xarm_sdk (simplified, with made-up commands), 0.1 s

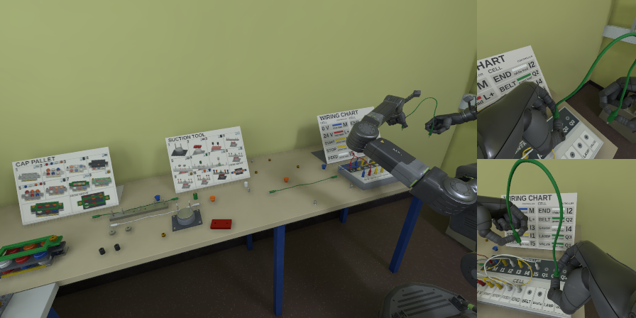R 512 -158 1011, 2 64 -77, 100 -3 -1, 2, tips 17 34 107, 18 56 108, 6 45 63, -10 43 56, -22 42 50. L 569 -55 1040, -18 -56 -81, -95 32 -1, 2, tips 17 -33 107, 18 -56 108, 7 -45 63, -10 -43 56, -22 -42 51. Base. Camera -394 968 1496, 88 -14 -46, -19 -98 -6
right.set_servo_cartesian([512.0, -157.8, 1011.0, -179.6, -40.1, 87.8])
right.set_gripper_position(16)
right.move_thumb(17.4, 33.7, 106.5)
right.move_index(18.4, 56.3, 108.5)
right.move_middle(6.5, 44.7, 62.8)
right.move_ring(-10.4, 43.3, 55.9)
right.move_little(-21.9, 41.9, 50.5)
left.set_servo_cartesian([569.3, -54.6, 1040.4, -179.0, -36.0, -109.1])
left.set_gripper_position(19)
left.move_thumb(16.9, -33.1, 106.6)
left.move_index(18.5, -55.7, 108.5)
left.move_middle(6.7, -44.7, 62.9)
left.move_ring(-9.9, -42.7, 56.0)
left.move_little(-21.7, -41.7, 50.6)
base.move(0.0, 0.0, 0.0)

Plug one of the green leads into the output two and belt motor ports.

right.set_servo_cartesian([523.0, -196.7, 1006.7, -180.1, -40.1, 87.7])
right.set_gripper_position(0)
right.move_thumb(17.0, 36.7, 104.5)
right.move_index(19.4, 49.3, 104.5)
right.move_middle(6.5, 44.7, 62.7)
right.move_ring(-10.6, 43.6, 55.8)
right.move_little(-21.4, 41.6, 51.0)
left.set_servo_cartesian([599.5, -89.8, 1018.0, -178.7, -34.9, -115.3])
left.set_gripper_position(0)
left.move_thumb(16.4, -34.6, 105.3)
left.move_index(19.5, -49.8, 104.6)
left.move_middle(6.7, -44.5, 62.7)
left.move_ring(-10.1, -43.0, 55.9)
left.move_little(-21.0, -40.9, 51.2)
base.move(0.0, 0.2, 0.0)
